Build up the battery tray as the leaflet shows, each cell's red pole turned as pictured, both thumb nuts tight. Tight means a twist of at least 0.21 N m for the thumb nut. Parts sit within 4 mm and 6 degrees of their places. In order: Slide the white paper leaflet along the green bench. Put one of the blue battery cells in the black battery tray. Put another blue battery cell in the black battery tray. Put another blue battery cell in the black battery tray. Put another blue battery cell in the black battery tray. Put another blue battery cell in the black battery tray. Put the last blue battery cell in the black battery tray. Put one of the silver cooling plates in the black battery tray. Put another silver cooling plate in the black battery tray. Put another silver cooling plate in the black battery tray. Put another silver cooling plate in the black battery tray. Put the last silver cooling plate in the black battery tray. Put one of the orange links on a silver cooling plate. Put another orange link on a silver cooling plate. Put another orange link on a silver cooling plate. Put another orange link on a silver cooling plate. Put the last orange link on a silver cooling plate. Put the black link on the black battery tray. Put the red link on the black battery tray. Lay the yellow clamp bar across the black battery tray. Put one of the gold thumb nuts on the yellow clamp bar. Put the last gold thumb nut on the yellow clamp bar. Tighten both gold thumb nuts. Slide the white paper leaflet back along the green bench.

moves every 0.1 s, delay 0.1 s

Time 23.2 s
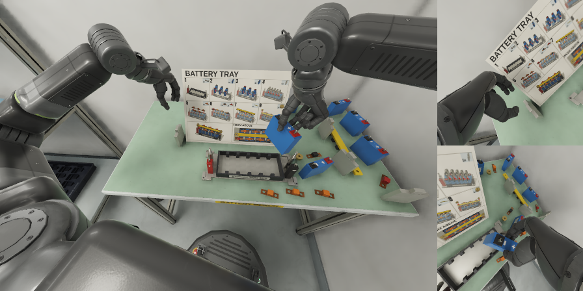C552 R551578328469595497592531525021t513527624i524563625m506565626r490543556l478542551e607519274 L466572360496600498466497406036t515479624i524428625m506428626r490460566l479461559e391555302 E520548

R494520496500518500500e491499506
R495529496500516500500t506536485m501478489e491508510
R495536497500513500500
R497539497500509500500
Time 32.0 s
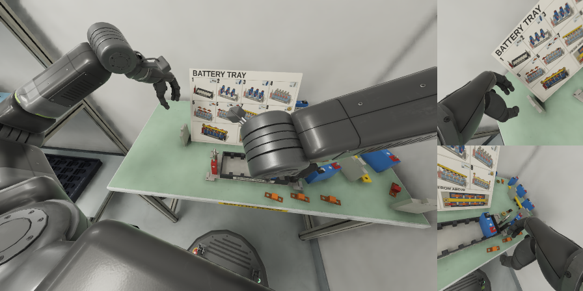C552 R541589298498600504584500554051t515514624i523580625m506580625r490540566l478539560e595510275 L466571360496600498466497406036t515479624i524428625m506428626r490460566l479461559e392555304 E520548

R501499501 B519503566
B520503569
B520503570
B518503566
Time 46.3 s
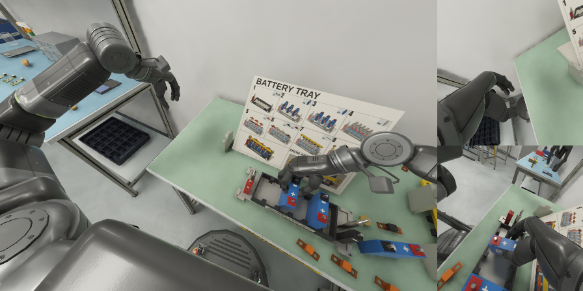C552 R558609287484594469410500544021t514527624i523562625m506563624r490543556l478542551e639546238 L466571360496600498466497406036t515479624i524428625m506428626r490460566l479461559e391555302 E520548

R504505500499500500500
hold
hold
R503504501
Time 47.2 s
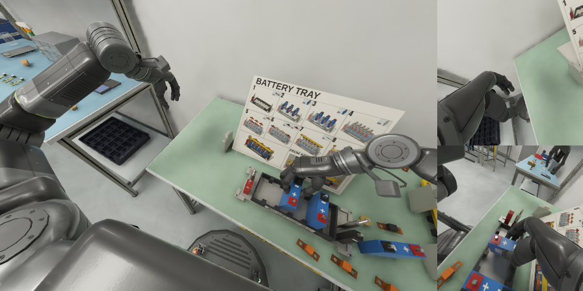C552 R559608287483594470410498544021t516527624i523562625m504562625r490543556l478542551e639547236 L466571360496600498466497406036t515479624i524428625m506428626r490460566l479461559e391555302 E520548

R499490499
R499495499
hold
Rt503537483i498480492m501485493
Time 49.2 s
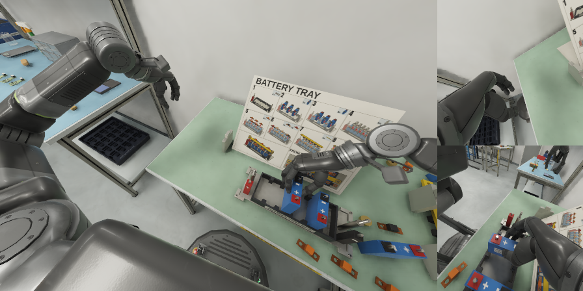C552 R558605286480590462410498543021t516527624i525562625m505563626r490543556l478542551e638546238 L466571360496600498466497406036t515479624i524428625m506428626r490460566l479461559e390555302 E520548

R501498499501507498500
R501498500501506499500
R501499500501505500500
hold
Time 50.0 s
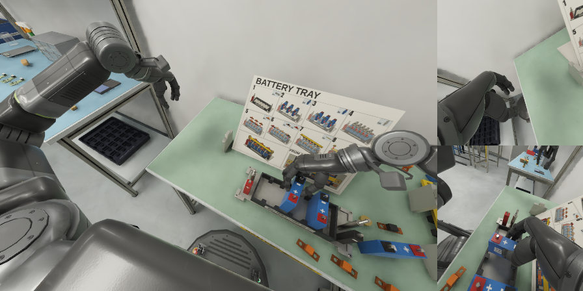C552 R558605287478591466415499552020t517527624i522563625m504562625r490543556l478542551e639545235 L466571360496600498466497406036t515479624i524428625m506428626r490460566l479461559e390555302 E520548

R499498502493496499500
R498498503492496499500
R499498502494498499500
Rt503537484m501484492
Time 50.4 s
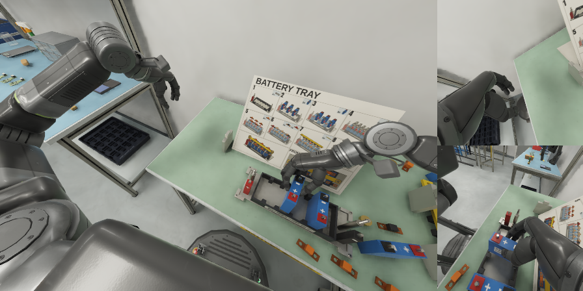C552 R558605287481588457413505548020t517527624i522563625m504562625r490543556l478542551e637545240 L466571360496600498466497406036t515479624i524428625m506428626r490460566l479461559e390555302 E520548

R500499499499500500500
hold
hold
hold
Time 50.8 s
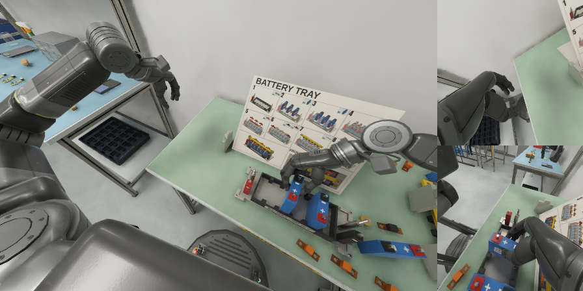C552 R558605287481587455413506548020t517527624i522563625m505562625r490543556l478542551e637545241 L466571360496600498466497406036t515479624i524428625m506428626r490460566l479461559e390555302 E520548

R499498499
R497498500t502537484
R497498500
R498499500
R499500499
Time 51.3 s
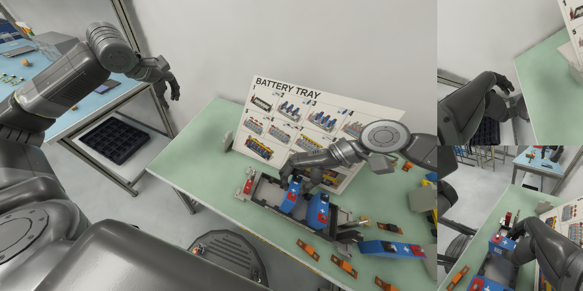C552 R557605287481587455413506548021t516527624i522563625m505563625r490543556l478542551e636545242 L466571360496600498466497406036t515479624i524428625m506428626r490460566l479461559e390555302 E520548

R499501499e498498503
R500500499500500501500e499498501
R500498500500500502500
R502498501499499503500
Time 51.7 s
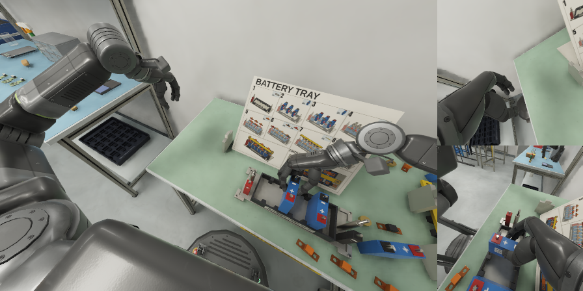C552 R557606288481587455412505548021t515527624i522563625m505563625r490543556l478542551e636545243 L466572360496600498466497406036t515479624i524428625m506428626r490460566l479461559e390555302 E520548

R503498502498498504500
R504498501499496503500
R504499500500495501500
R502499499500495500500
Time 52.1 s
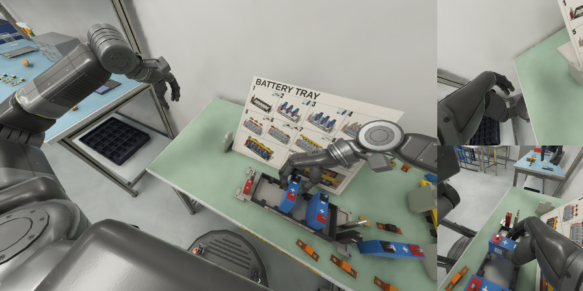C552 R558606288478586453411502546021t516527624i522563625m505563625r490543556l478542551e636547243 L466572360496600498466497406036t515479624i524428625m506428626r490460566l479461559e390555302 E520548

R501499499500496500500
R501498499500497500500
hold
hold
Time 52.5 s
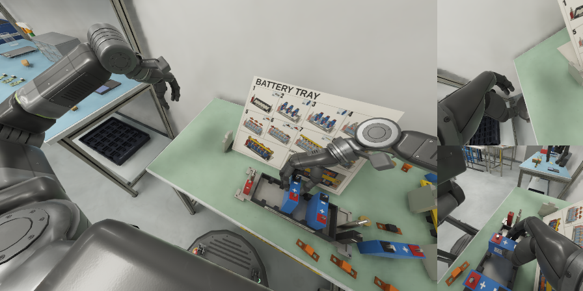C552 R559606288481586452408502540021t515527624i522563625m505563625r490543556l478542551e636547244 L466572360496600498466497406036t515479624i524428625m506428626r490460566l479461559e390555302 E520548

R499499499502501499500t502536484m500483491
R499500499503502498500
R499500498503503498500
R499500498503502499500
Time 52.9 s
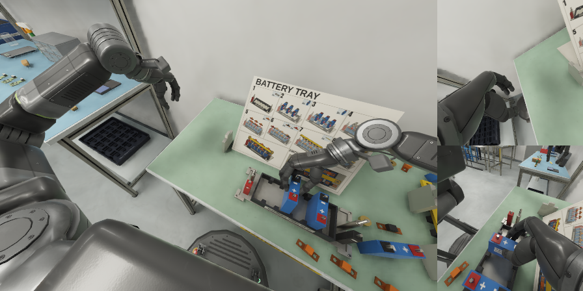C552 R558607288482587454409503541021t515527624i522563625m505563625r490543556l478542551e636547244 L466572360496600498466497406036t515479624i524428625m506428626r490460566l479461559e390555302 E520548

R499499499503502500500
R500499499502503500500
R500499499501503500500
R500500499501502500500
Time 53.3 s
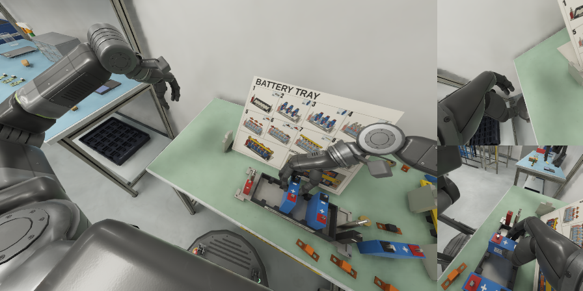C552 R558608288481588457411502545021t515527624i522563625m505563625r490543556l478542551e637547242 L466572360496600498466497406036t515479624i524428625m506428626r490460566l479461559e390555302 E520548

R500501498502501501500
R501502497503499501500
R502503496504499502500
R502503496504499503500
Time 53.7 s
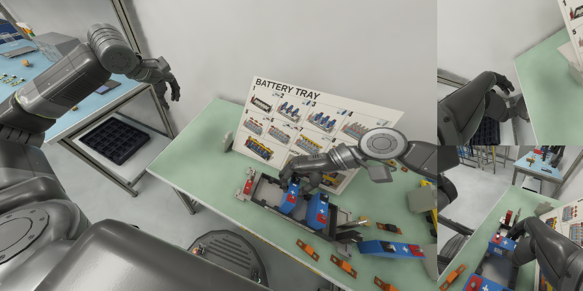C552 R558609287480589460411501546021t515527624i522563625m505563625r490543556l478542551e637548240 L466572360496600498466497406036t515479624i524428625m506428626r490460566l479461559e390555302 E520548

R502502497
hold
hold
hold
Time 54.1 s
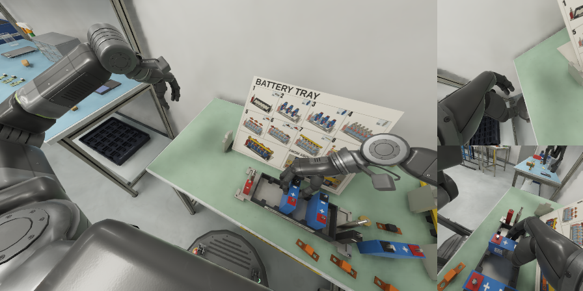C552 R558611287478590463411497545021t515527624i522563625m505563625r490543556l478542551e638549238 L466572360496600498466497406036t515479624i524428625m506428626r490460566l479461559e390555302 E520548

R500502499501500500500
R500505499
R501506499
R501505499t501528491i499485495m500486494
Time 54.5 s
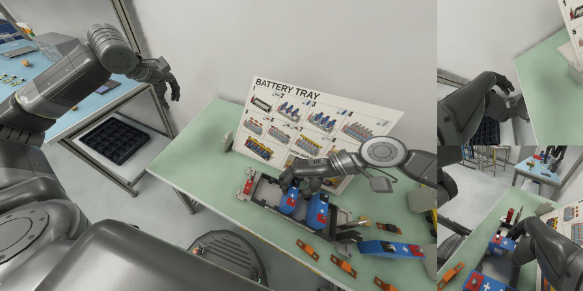C552 R558612287478590463411497545021t515527624i522563625m505563625r490543556l478542551e638550237 L466572360496600498466497406036t515479624i524428625m506428626r490460566l479461559e390555302 E520548

Rt500510497i500495498m500495498
R500499499t500499500i500501500m500501500
R500498499t500499500
R500497499t500499500i499502500m500502500
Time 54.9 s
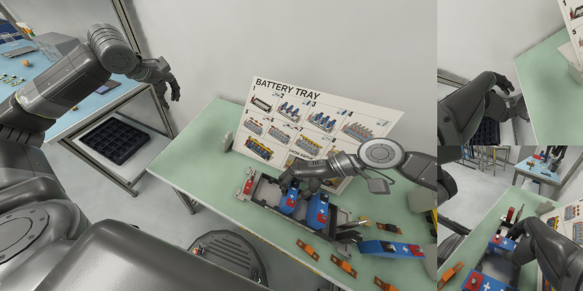C552 R559613287478590463411497546024t515525624i523564626m505564626r490543556l478542551e638551237 L466572360496600498466497406036t515479624i524428625m506428626r490460566l479461559e391555302 E520548

R500496499t500499500i499502500m500502500
R500494499t500496500i500506500m500506500r500499501l500499501
R500483499t500492500i501509500m500509500r500500503l501497503e501489498
R503472499501501499500t500495500m501507499r500499504l500499504
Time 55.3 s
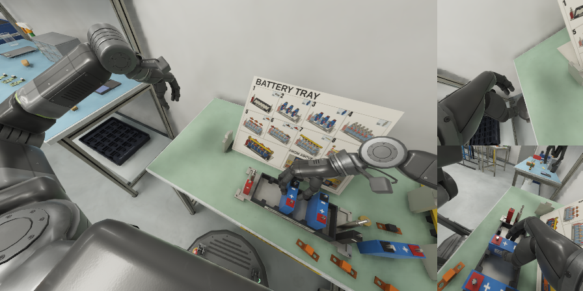C552 R558612286478590463411496545031t515522624i522569626m505569626r490543557l478541551e638550237 L466572360496600498466497406036t515479624i524428625m506428626r490460566l479461559e390555302 E520548

R520470498503505498500i501504500r500497505l500499503
R538477496506510496500m501502500r500498506l501500505
R551486494507514495500t500495500i501506500m500507500r500500504l501499504
R555493493507515495500t500489500i501512500m500512500r500501503l501500504
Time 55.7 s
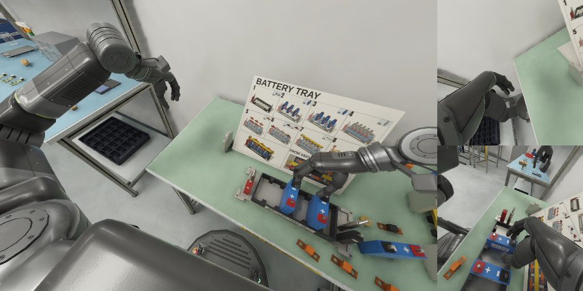C552 R569601286478593471416497554041t515518624i523574626m506575625r490540563l479539556e641545227 L466571360496600498466497406036t515479624i524428625m506428626r490460566l479461559e391555302 E520548

R558497493507516494500t500484500i500516500m500516500r500500502l500500502
R558498493507516493500t501482500i500517500m500517500
R559497494506516492500t501483500i500514500m500518500r500499501
R557496495505515492500t501485499i500514499m500515500
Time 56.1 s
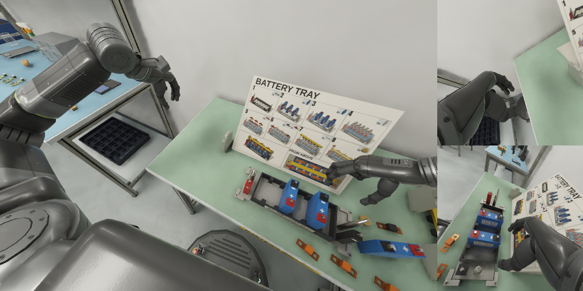C552 R592600285481597486431497572079t515500624i524594626m506594626r490541566l479539559e641547205 L466571360496600498466497406036t515479624i524428625m506428626r490460566l479461559e390555302 E520548

R557496496505515492500
R556497495505515491500t500496499i500505499
R556498495505516491500
R555497495504516491500i500501500
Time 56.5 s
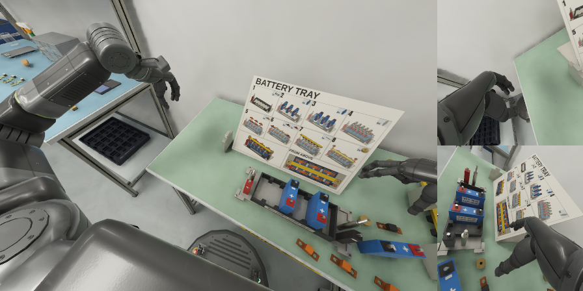C552 R617600284491600496448498585096t515488623i524605624m506606626r490540566l479539559e638549191 L466571360496600498466497406036t515479624i524428625m506428626r490460566l479461559e390555302 E520548

R557497495504516490500
R555498495503515490500
R554498497502515490500
R554497498502516490500
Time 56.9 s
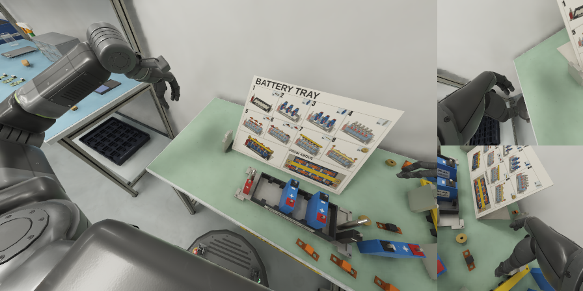C552 R641599283504600502469499595096t515488623i524605625m506606626r490540566l479539559e636550184 L466571360496600498466497406036t515479624i524428625m506428626r490460566l479461559e390555302 E520548

R554497498502516490500e500503500
R554496498501516490500 Le499498499
R555496498500515490500
R555495497500515489500
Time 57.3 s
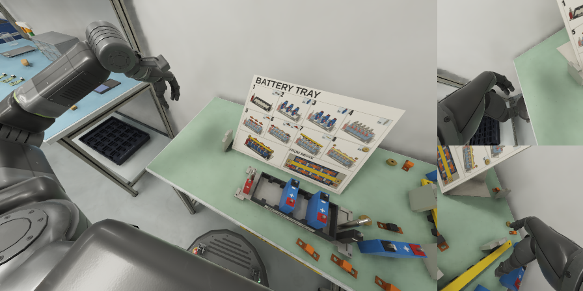C552 R665598282518598501491500600096t515488623i524605625m506606626r490540566l479539559e636551184 L466571360496600498466497406036t515479624i524428625m506428626r490460566l479461559e390555303 E520548

R555497496500516489500
R554497497499516490500
R550500499499514491500
R544504499498512491500
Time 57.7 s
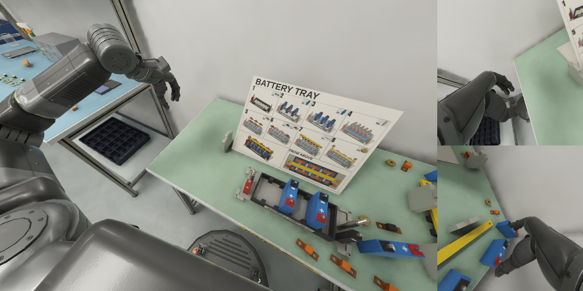C552 R689598280531595495514501599096t515488623i524605625m506606626r490540566l479539559e638550189 L466571360496600498466497406036t515479624i524428625m506428626r490460566l479461559e390555302 E520548

R529511499498508494500
R514516500499504496500
R504513501
R500506501
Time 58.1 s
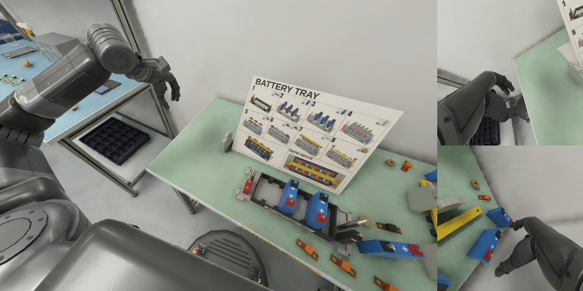C552 R700603280537592489524502597096t515488623i524605625m506606626r490540566l479539559e639550194 L466571360496600498466497406036t515479624i524428625m506428626r490460566l479461559e390555302 E520548

R499501500
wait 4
R499499501
hold
R499499501
hold
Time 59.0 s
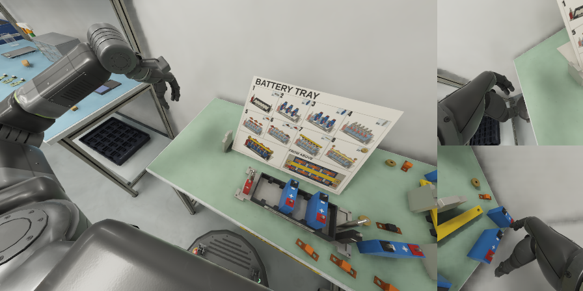C552 R700604280537592489524501597096t515488623i524605625m506606626r490540566l479539559e639550195 L466571360496600498466497406036t515479624i524428625m506428626r490460566l479461559e390555302 E520548

hold
R499507501
R499516501
R499521500
R499521500501500501500
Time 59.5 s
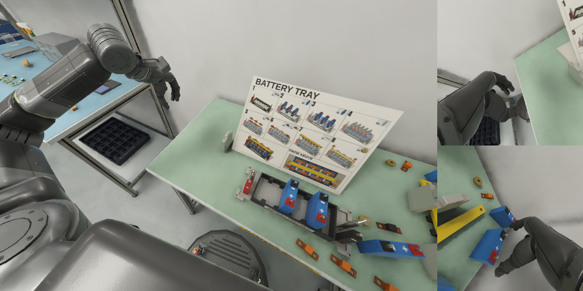C552 R700609280537592489524502597096t515488623i524605625m506606626r490540566l479539559e639550195 L466571360496600498466497406036t515479624i524428625m506428626r490460566l479461559e390555302 E520548

R499518500
R499515500
R500509500
R500504500
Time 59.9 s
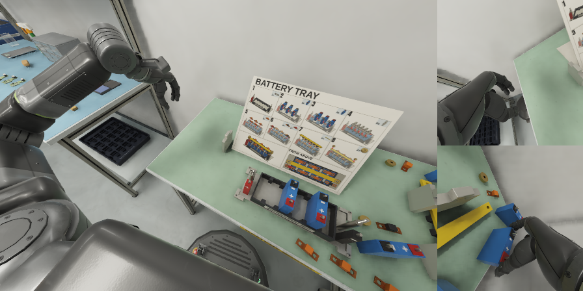C552 R700616280536593490524501597096t515488623i524605625m506606626r490540566l479539559e639551196 L466571360496600498466497406036t515479624i524428625m506428626r490460566l479461559e390555302 E520548

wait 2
Ri500499500m500498500
Rm500496500
Rm500496500
Rm500496500
Rm500496500
Rm500496500
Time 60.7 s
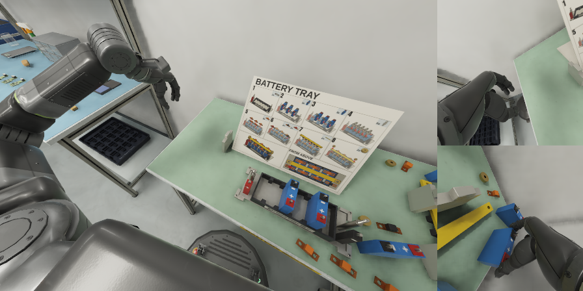C552 R700617280537593491524501597096t515487623i523604625m506602625r490540566l479539559e640551196 L466572360496600498466497406036t515479624i524428625m506428626r490460566l479461559e390555302 E520548

Rm500495500
Rm500495500
R499498499t500503501i501500500m500500499
R499494499t500518504i500493502m500494500r500500498l500500499
